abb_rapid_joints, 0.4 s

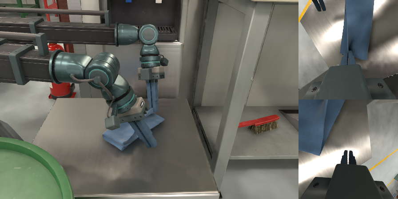R joints 55 50 52 5 -62 -81, 420 -660 483, 33 -33 -88, 35 -83 44, 4. L joints -48 222 226 23 -84 -122, 561 -545 475, -22 -33 -92, -23 93 -28, 3. Torso joints 205. Camera 56 -971 909, 64 57 -52, 68 -74 3
T_ROB_R: MoveAbsJ [54.7,49.8,52.2,5.1,-62.4,-81.2], vmax, fine, tool0;
T_ROB_R: g_MoveTo 4.0;
T_ROB_L: MoveAbsJ [-48.4,222.4,225.9,22.9,-84.0,-121.5], vmax, fine, tool0;
T_ROB_L: g_MoveTo 3.0;
Set_torso [205.3];

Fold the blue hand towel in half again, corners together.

T_ROB_R: MoveAbsJ [53.4,52.0,54.3,4.6,-63.7,-77.5], vmax, fine, tool0;
T_ROB_R: g_MoveTo 7.0;
T_ROB_L: MoveAbsJ [-48.5,220.9,224.4,22.9,-83.1,-122.7], vmax, fine, tool0;
T_ROB_L: g_MoveTo 5.1;
